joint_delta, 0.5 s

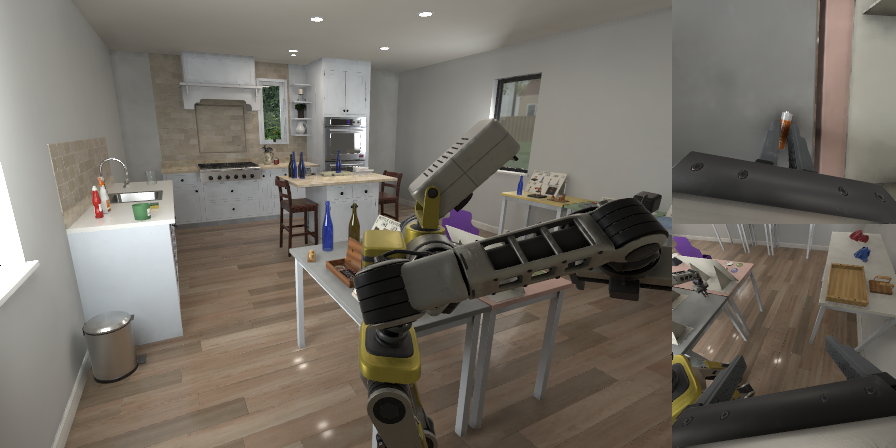R joints 58 125 -33 113 -24 71 -57, 304 -357 534, 52 59 -61, 81 -57 14, 110. L joints 34 59 -35 26 -121 63 72, 318 722 25, -9 26 -96, 95 32 0, 13. Torso joints 449. Base. Camera -106 -911 777, -10 96 -26, 100 10 0

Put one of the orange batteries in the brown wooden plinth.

L282686541935590508695487 B500500500
